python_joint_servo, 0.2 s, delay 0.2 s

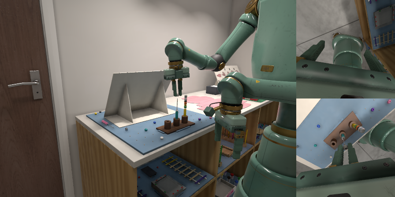R joints 31 11 -26 87 141 152 49, 439 -174 979, -11 -1 -99, -99 -8 11, 14. L joints 5 0 -27 91 40 -115 65, 334 100 848, 0 0 -100, 0 -100 0, 110. Torso joints 496. Base. Camera 657 617 1142, -9 -97 -23, -100 10 0
right.servo_j([0.536, 0.184, -0.450, 1.520, 2.453, 2.660, 0.853])
right.gripper.move(0.014)
left.servo_j([0.093, 0.007, -0.473, 1.580, 0.696, -1.999, 1.136])
left.gripper.move(0.110)
torso.move(0.496)
base.move(0.000, 0.000, 0.000)

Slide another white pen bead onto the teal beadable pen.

right.servo_j([0.528, 0.166, -0.435, 1.502, 2.449, 2.634, 0.856])
right.gripper.move(0.011)
